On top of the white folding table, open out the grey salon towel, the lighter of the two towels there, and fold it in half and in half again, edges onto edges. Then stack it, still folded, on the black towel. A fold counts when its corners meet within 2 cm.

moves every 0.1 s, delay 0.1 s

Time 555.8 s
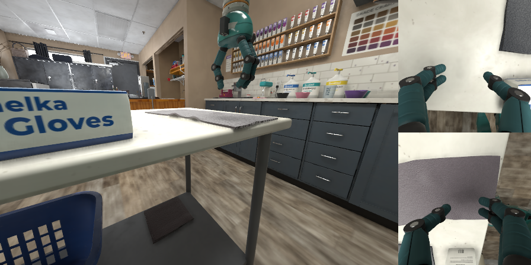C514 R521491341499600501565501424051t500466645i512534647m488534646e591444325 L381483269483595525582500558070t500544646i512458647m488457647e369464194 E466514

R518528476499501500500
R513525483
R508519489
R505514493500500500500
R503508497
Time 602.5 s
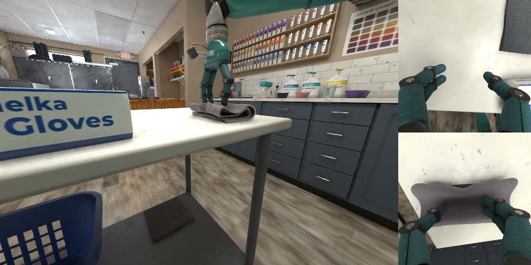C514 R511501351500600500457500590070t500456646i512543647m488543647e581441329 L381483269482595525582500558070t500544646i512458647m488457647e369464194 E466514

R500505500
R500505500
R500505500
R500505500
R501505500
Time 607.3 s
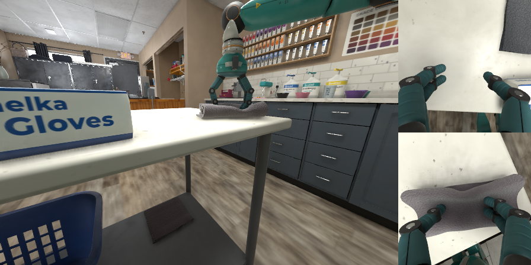C514 R523506358500600500600500497070t500456646i512543647m488543647e590445326 L381483269482595525582500558070t500544646i512458647m488457647e369464194 E466514

R506501504500517500500
R506501504500517500500
R506501504500518500500
R506501504500518500500t500499500i500500501m500502500
R506501504500517500500
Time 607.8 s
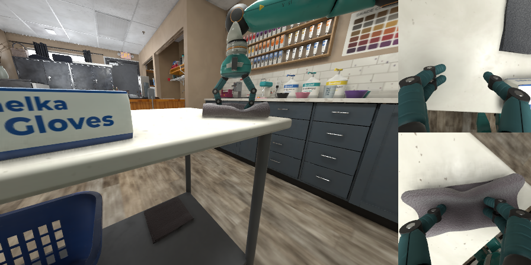C514 R526506359500600500593500464069t500457646i512543646m488543647e592445325 L381483269482595525582500558070t500544646i512458647m488457647e369464194 E466514

R506501504501517500500
R506501503501518500500m500502499
R506501503500518500500i500501500
R506501503500515500500
R505501503500512500500m500501500
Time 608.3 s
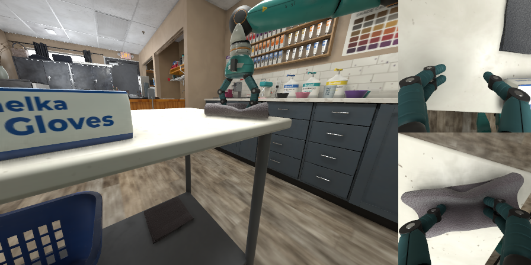C514 R529506361500600500577500436070t500456646i512543647m488543646e593445324 L381483269482595525582500558070t500544646i512458647m488457647e369464194 E466514

R503501502500510500500
R502501502500507500500
R501501501500504500500t500499499m500500501
hold
hold
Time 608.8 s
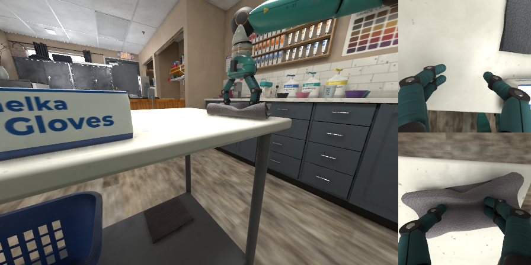C514 R531506362500600500565500424070t500456645i512543647m488544646e594446323 L381483269482595525582500558070t500544646i512458647m488457647e369464194 E466514

R502501501t500499500
R507501503500501500500
R513501506500504500500
R518501509500506500500t500500501
R521501510500507501500
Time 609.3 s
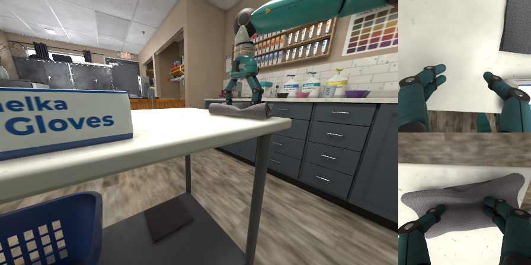C514 R534506364500600500562500422071t500455645i512543647m488543647e595446322 L381483269482595525582500558070t500544646i512458647m488457647e369464194 E466514

R522501511500507501500
R522501511500506500500m500500501
R518501509500505499500
R514501507501504500500
R510501505501503500500
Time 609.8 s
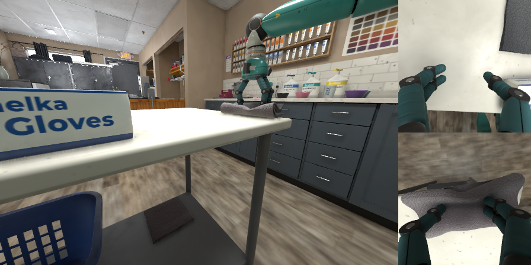C514 R544506369500600500552500415070t500456646i512543647m488543647e599446319 L381483269482595525582500558070t500544646i512458647m488457647e369464194 E466514

R508501504500502500500
Rm500500499
hold
hold
hold
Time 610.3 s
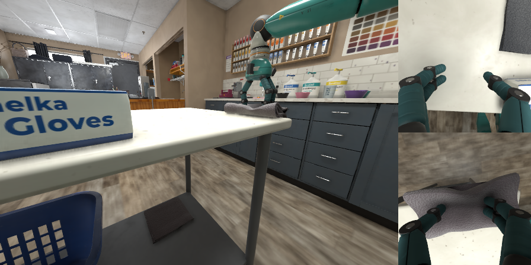C514 R547506371499600500549500413070t500456646i512543647m488543646e600446318 L381483269482595525582500558070t500544646i512458647m488457647e369464194 E466514

hold
R500488500500501500500t500495499i500505499m500506500
R500477500501502500500t500492499i500508499m500509500
R500472501501499501500t500493500i500507500
R501474501501495502500t500497500i500504500m500503500
R502483501501490504500i500501500
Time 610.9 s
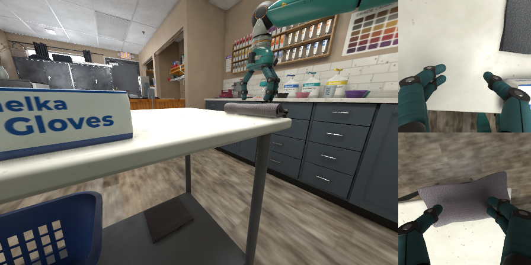C514 R548497371499600501549501413085t500449645i512550646m488551646e600446318 L381483269482595525582500558070t500544646i512458647m488457647e369464194 E466514

R502491501501485505500
R502496501502483506500
R502499502502483506500
R502500502501483506500
R502499502501483506500
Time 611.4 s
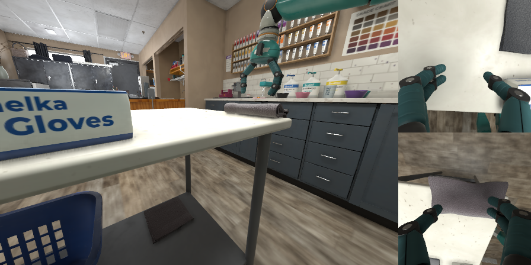C514 R549493372488599502571510430084t500449645i512550646m488550646e603446315 L381483269482595525582500558070t500544646i512458647m488457647e369464194 E466514

R502500501502482506500
R503500501502483506500
R503500501501483506500
R502499502501483507500
R502499502502483507500
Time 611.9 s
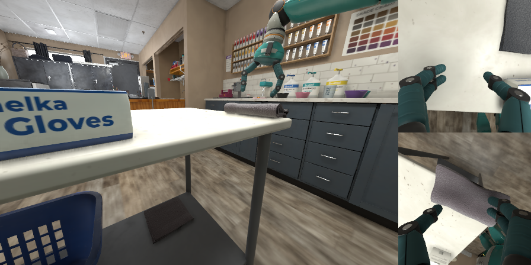C514 R549493372476597498588521457084t500449645i512550646m488550646e605446313 L381483269482595525582500558070t500544646i512458647m488457647e369464194 E466514

R502500501502483506500
R502500501502483506500
R502500502501483506500
R502500502501483506500
R501500501502482506500
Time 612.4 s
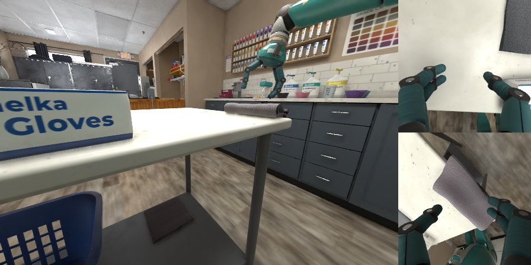C514 R550492373466594492594533487084t500449645i512550646m488550646e605446313 L381483269482595525582500558070t500544646i512458647m488457647e369464194 E466514

R502499501502482506500
R502499502501483506500
R502500502501483506500
R501500502502483506500
R501500501502483506500
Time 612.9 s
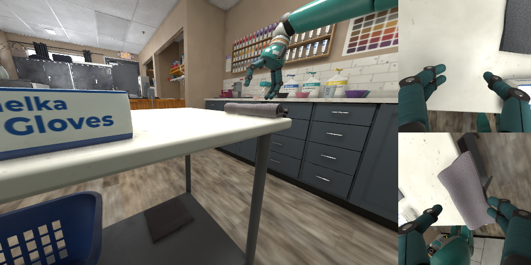C514 R551492374460590483588543519084t500449645i512550646m488550646e603446315 L381483269482595525582500558070t500544646i512458647m488457647e369464194 E466514

R502500502502483506500
R502501502501483506500
R502502502501484506500
R502506502498488509500
R504510503495492512500
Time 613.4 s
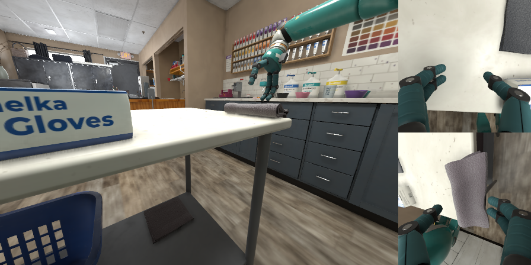C514 R552492375456585472572553545084t500449645i512550646m488550646e598447320 L381483269482595525582500558070t500544646i512458647m488457647e369464194 E466514

R505515504492496513500e486505513
R506518504490499514500
R505519504490500515500
R505522503490500515500
R503522501492500513500
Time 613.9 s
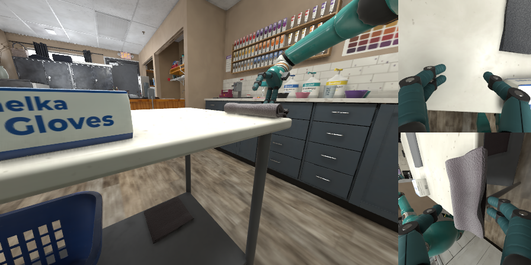C514 R554501377437565456553576537084t500449645i512550646m488550646e591452327 L381483269482595525582500558070t500544646i512458647m488457647e369464194 E466514

R501520500494500510500
R500515500495500507500
R499511500496500505500
R499507499
hold
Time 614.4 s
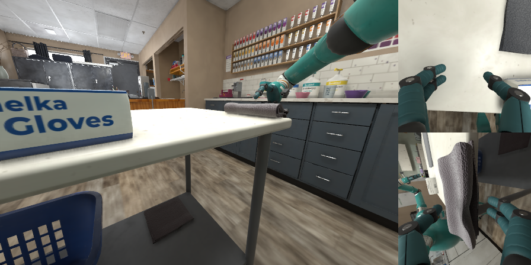C514 R555509377429550451540587529084t500449645i512550646m488550646e583464334 L381483269482595525582500558070t500544646i512458647m488457647e369464194 E466514

hold
hold
R496499498
R491499495
R489498493
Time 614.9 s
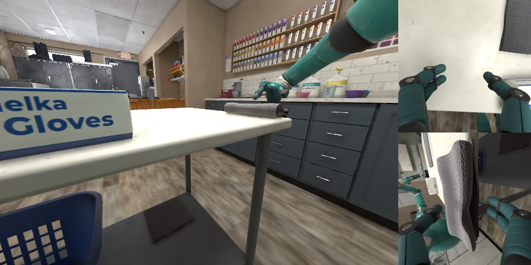C514 R553509376429550451540587529084t500449645i512550646m488550646e584463333 L381483269482595525582500558070t500544646i512458647m488457647e369464194 E466514

R489499493
R489499493499500500500
R490499493
R493499496
hold
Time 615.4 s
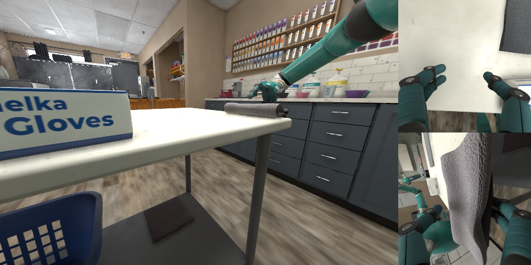C514 R547508372429549450540587528084t500449645i512550646m488550646e588458330 L381483269482595525582500558070t500544646i512458647m488457647e369464194 E466514

R500500500
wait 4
R501501499
hold
hold
hold
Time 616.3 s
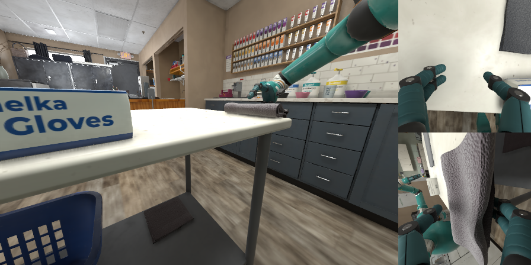C514 R548508372429549450540587528084t500449645i512550646m488550646e589458330 L381483269482595525582500558070t500544646i512458647m488457647e369464194 E466514

R500499501t500509500i500491500m500491500
R500498501t500512500i500487500m500488500
R500497500500500499500i500487500m500488500
R501497500t500506500i500488500m500488500
R500497500t500507500i500494500m500494500
R499497500t500504500i500502500m500502500
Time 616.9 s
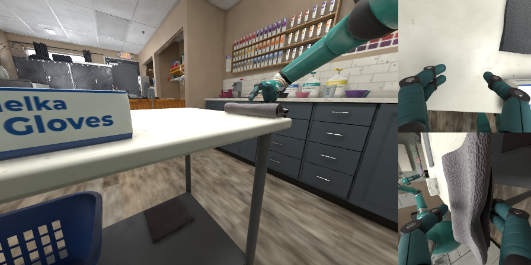C514 R548507372429550451542586528060t500461645i512538646m488538647e589458329 L381483269482595525582500558070t500544646i512458647m488457647e369464194 E466514

Rt500504500
R499498500t500501500i500499500m500499500
R500498501t500503500i500495500m500494500
R500497501t500504500i500493500m500493500
R500497500i500494500
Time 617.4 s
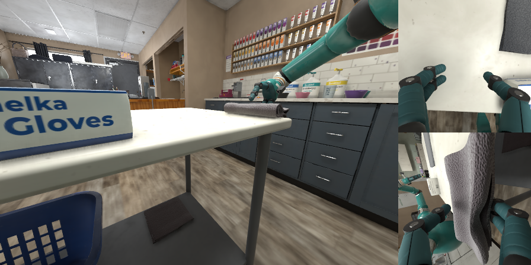C514 R548506372429550450541587528055t500466645i512538646m488538647e589458330 L381483269482595525582500558070t500544646i512458647m488457647e369464194 E466514

R500497500t500504499i500494499m500494499
R500497500t500504499i500494499m500494499
Rt500504499i500494499m500494499
R499498500t500503500i500495500m500495500
Rt500503500i500495500m500495500
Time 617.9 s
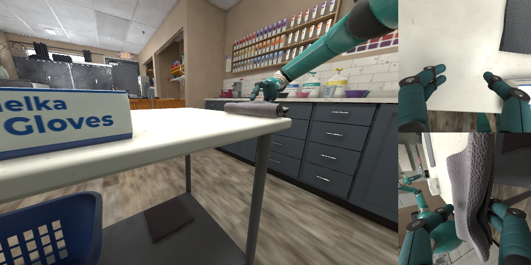C514 R549505373429550450542586528044t500472644i512533646m488533646e589457330 L381483269482595525582500558070t500544646i512458647m488457647e369464194 E466514

Rt500496501i500498501m500498501
R499500499m500498500
Rt500502501i500500501m500500501
R499498499500500501500m500501500
R499495499m500501500
